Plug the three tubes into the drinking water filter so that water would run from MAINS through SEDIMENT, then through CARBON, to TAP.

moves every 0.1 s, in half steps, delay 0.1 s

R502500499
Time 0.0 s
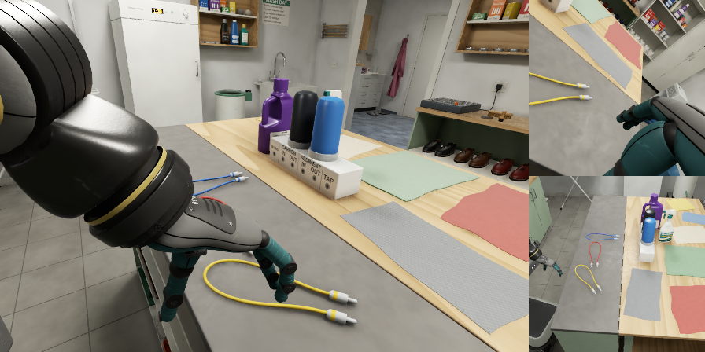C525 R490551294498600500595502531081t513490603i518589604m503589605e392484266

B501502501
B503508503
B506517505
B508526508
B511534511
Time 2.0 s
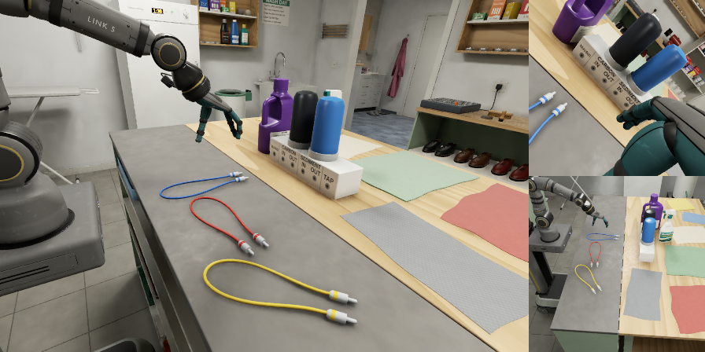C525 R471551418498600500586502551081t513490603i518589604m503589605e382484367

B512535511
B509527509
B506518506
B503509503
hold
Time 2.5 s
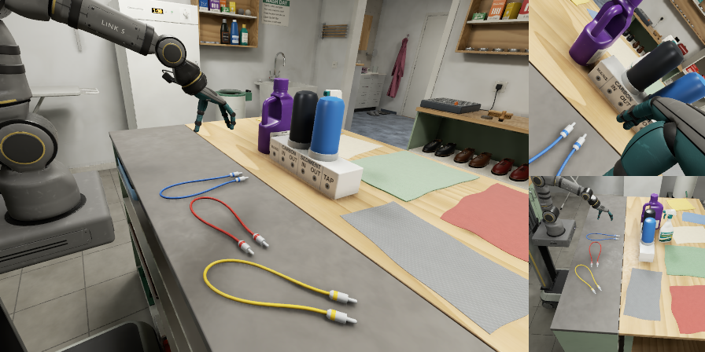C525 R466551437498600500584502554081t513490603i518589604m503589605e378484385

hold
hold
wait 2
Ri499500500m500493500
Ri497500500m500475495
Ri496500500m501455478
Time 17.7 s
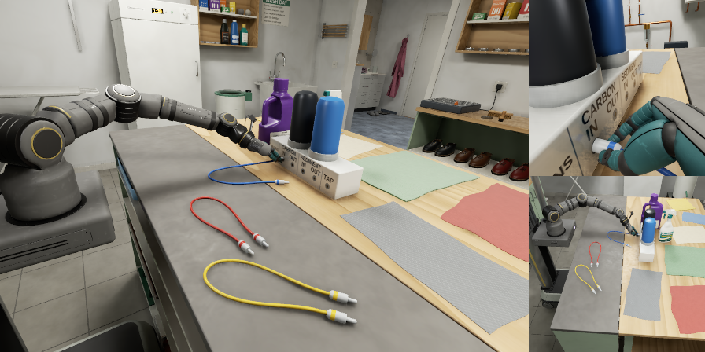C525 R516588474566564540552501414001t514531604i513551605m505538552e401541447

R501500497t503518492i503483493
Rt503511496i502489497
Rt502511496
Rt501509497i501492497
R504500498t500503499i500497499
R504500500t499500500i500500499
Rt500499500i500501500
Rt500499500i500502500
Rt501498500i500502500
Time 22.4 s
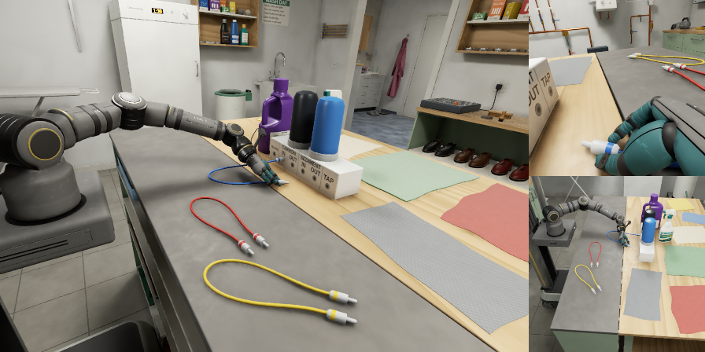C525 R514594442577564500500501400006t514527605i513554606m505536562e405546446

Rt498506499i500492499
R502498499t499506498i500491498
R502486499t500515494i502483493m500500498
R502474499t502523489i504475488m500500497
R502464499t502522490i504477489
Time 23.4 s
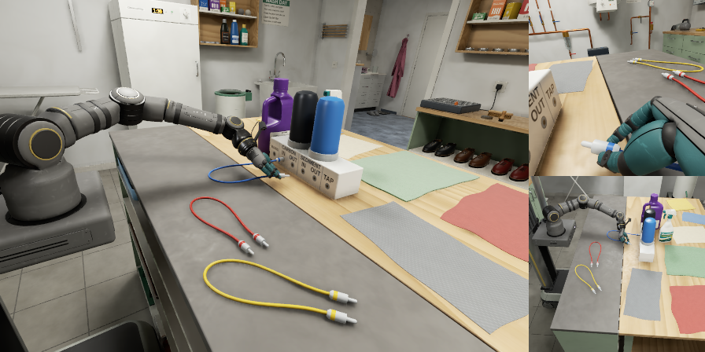C525 R514589442577564501500501400002t513529605i514551606m506537557e404542446

hold
Rm500500498
hold
hold
R502490495500496500500m500501498
R507476487500488500500
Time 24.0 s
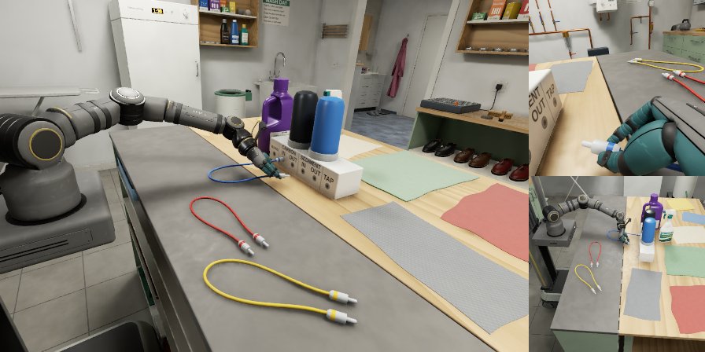C525 R514588442577564501500501400002t513529605i513551606m506537554e404542446

R513460478500478500500
R518452470500468500500
R523458461500462500500
R525472456500460500500
R527492452500458500500t502512496
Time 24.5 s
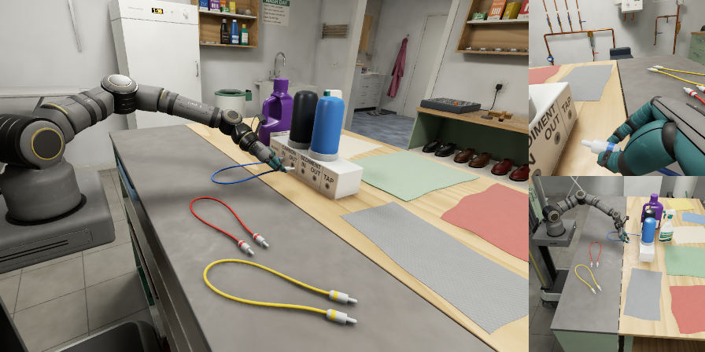C525 R518581437575564516520501402002t513529605i513551606m506538553e401534446

R530506453500458500500
R532516461501462497500t502515494i502485494
R536522473501468497500t501518493i503483493
R537526488502476499500t501520492i504480492
R539528502500484500500t501522490i504478490
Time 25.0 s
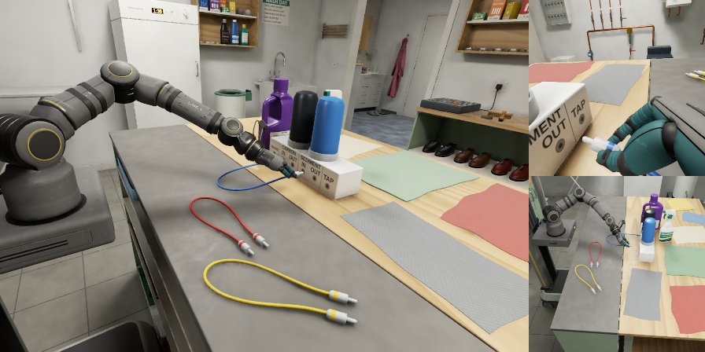C525 R524583430568564536546500411002t515530604i513551605m506538553e405525441

R539526509500488500500t501524489i505476489
R537526515500492500500t501522490i504478490
R526520511t500519492i503480491
R514510506t500515495i503484494
Rt499510496i499488495
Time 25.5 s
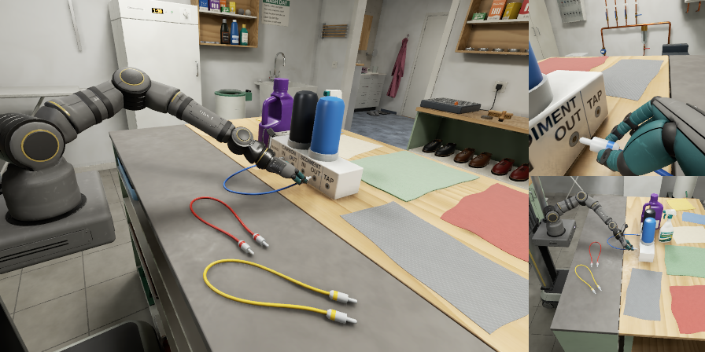C525 R531588432565564541553501415001t514530604i519550606m506538553e413529437

R502500499t502510496i495488495
Rt504511496
Ri501489496
hold
hold
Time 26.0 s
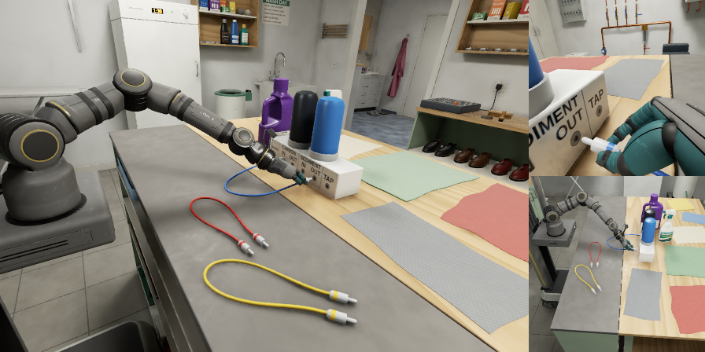C525 R532589432565564541553501415002t515529604i514550605m506538552e414530437

hold
hold
hold
hold
hold
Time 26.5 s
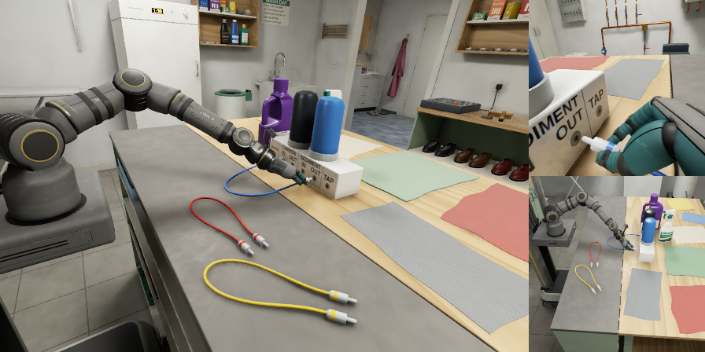C525 R532589433565564541553501415002t515529604i514550605m506538552e414530437

hold
hold
R504502503
R508504507
R511504508
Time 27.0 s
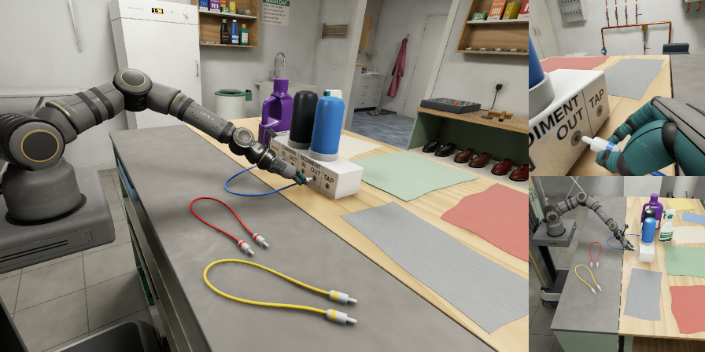C525 R532589433565564541553501415002t515529604i514550605m506538552e414530437

R510502506
R509498504t499512496
R510498502500498500500
R510496502500496500500
R509494500500494500500
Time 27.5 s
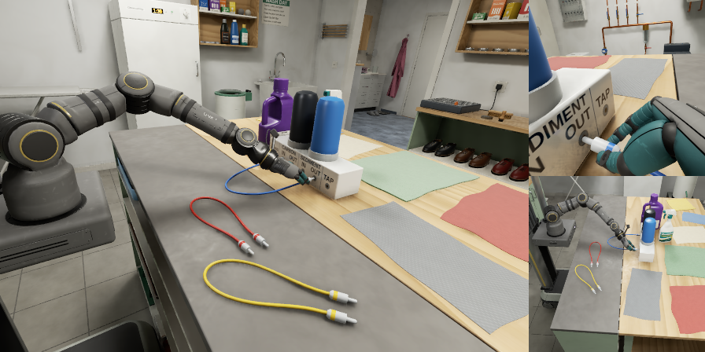C525 R534589434565564541553501415002t515529604i514550605m506538552e415531437

R507492501502492499500
R507494501502492499500
R507496501
R505498502500496500500t501513496i502487496
R504498503t501516495i502485495
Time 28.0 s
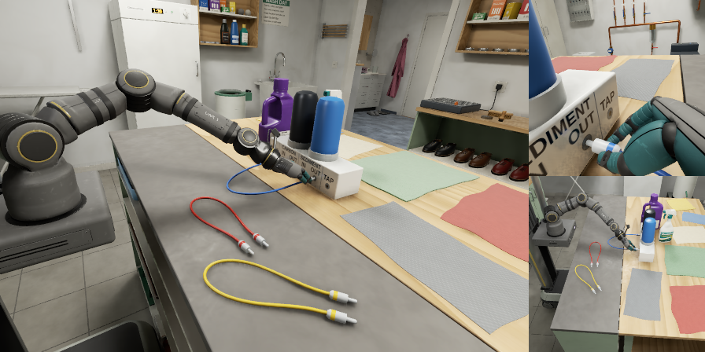C525 R535588434563564544557501418002t514529604i513551605m506538552e417530435

Rt502518493i503483493
Rt503520492i504480491
Rt503522491i504477490
Rt503524489i505476489
hold
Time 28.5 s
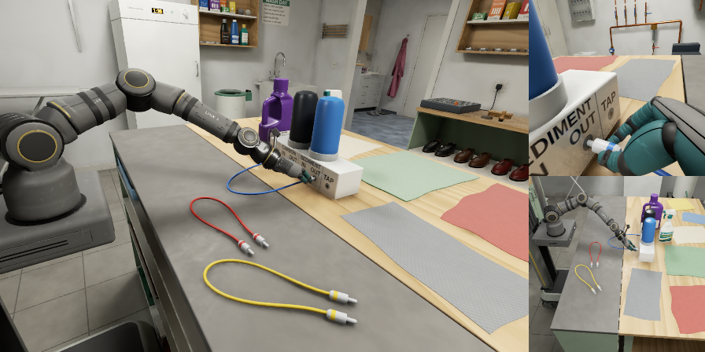C525 R535588434563564545557501418001t514530604i513550605m506538552e417529434

R505500504
R507498505
R510498506
R511500508
R511500508
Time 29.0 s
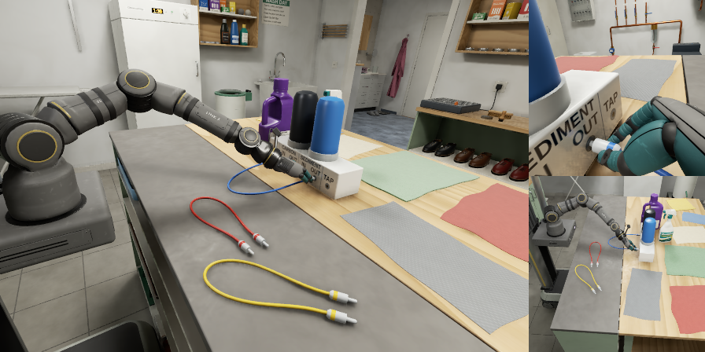C525 R536588435563564544557501418001t514530604i513550605m506538552e418530434

R512500510
R514500511
R515500512
R515500512
R514500509
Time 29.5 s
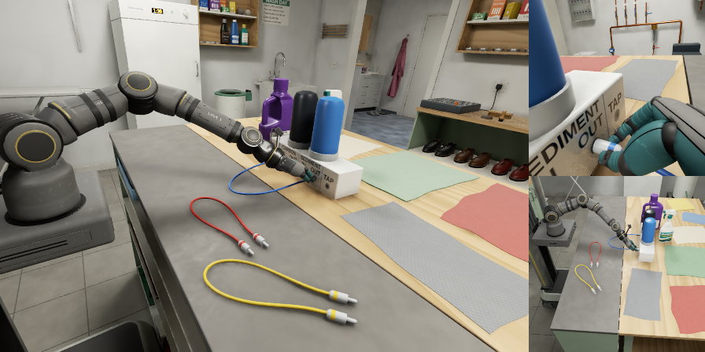C525 R538588436563564544557501418001t513530604i513551605m506538552e419531434

R511500508
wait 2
R505500504
R501500502
R499500498
R496500497
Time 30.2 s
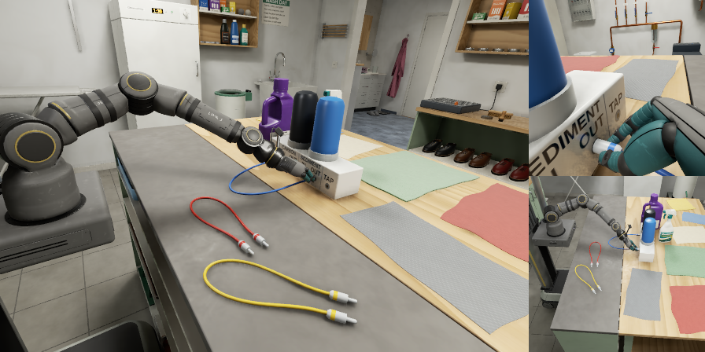C525 R538588436563564544557501418001t513530604i513550605m506538552e419531433

hold
hold
Rt502518493i504482493
Rt501511496i502489496
hold
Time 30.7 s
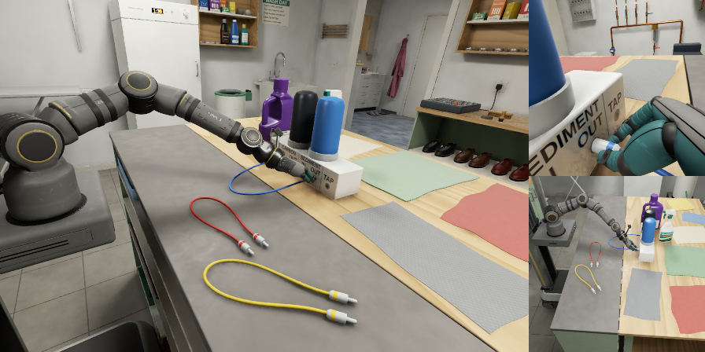C525 R537588436563564545557501418001t515530604i514551606m506538552e419530434

Rt500514495i498485494
Rt500510497i500489497
R502500499t501502499i502497499
R503500501t501499500i503501500
Rt501499500i503502500
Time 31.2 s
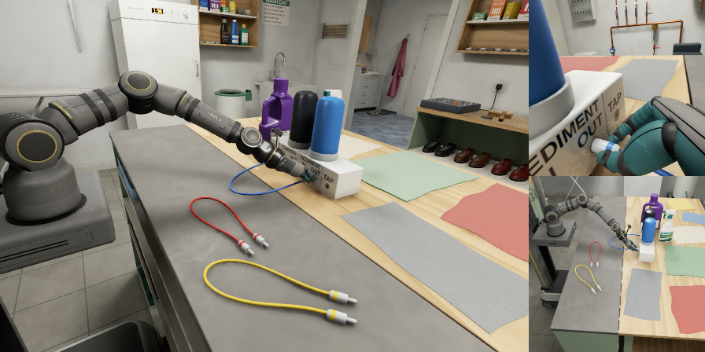C525 R537588436563564545557501418003t515529604i514551606m506538552e419530434

R503498501t501499500i502502500
Rt501498500i501502500
R498494496t500493500i500506500m500499502
R485480488t498493500i498506500m500499506
R471464479500502500500i497504500m500498506
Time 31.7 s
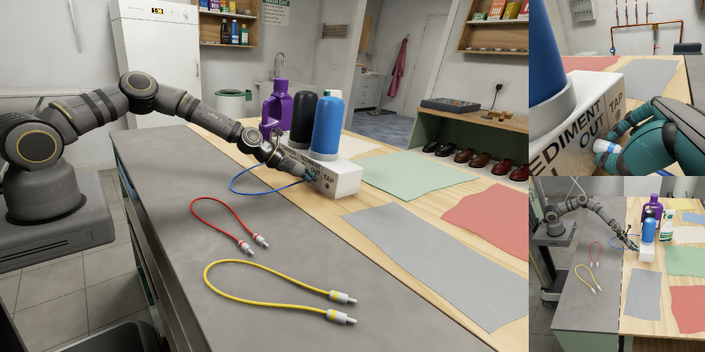C525 R538588436563564545557501418008t516526605i517555606m506537553e419530434

R457454468500508500500t498497500m500499506
R453458461501516502500i498500500m500500505
R452468455501526502500t499499500
R455478451500536500500e456496527
R454484449500542500500e458512533
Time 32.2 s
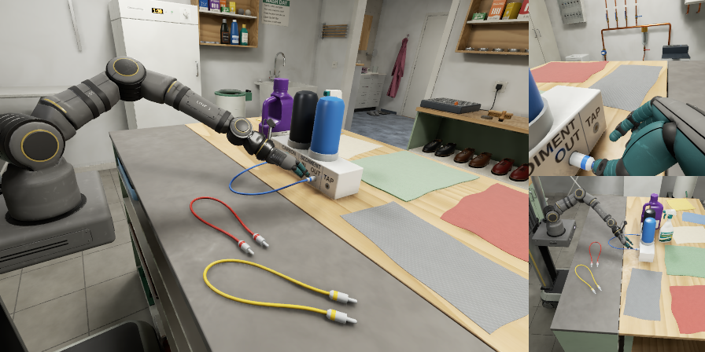C525 R530580429566564540551501414015t513520605i513559606m506536562e411522436

R456486449500546500500e462518531
R456488449500548500500e469522527
R456490449498548501500
R455492447498548501500
R455494447498548501500
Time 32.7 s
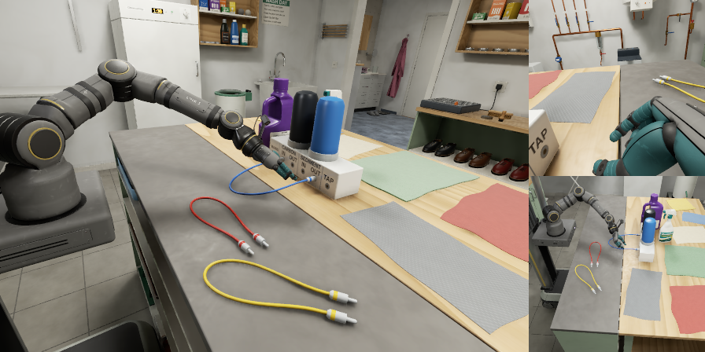C525 R520577417575564517521502402015t513520604i513559606m506536562e403525442

R457496448500548500500
R457500448500548500500
R457504448500548500500
R457508448498548501500
R460512449498548501500
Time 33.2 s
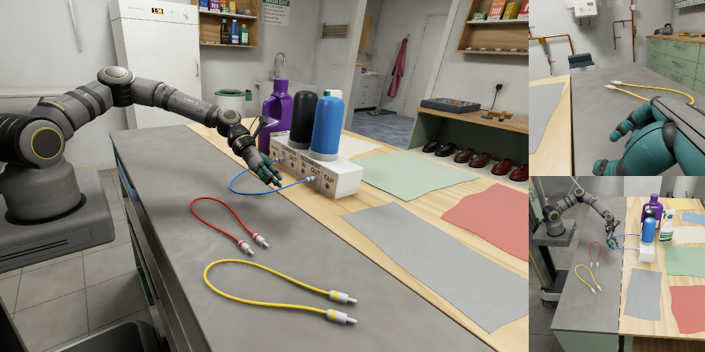C525 R510576405576564490486502401015t513520604i513559606m506536562e401529444

R460516449498548501500
R459518447500548500500
R459520447500548500500e523516493
R458522445500548500500
R459522447500546500500
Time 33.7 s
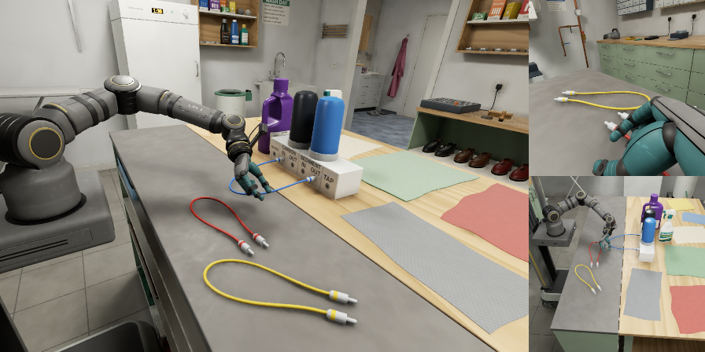C525 R501580393568564464453501412015t513520604i513559606m506536562e405535444

R463522449500544500500
R466520455501540502500
R474516462501534502500
R481510472501526502500
R488506481
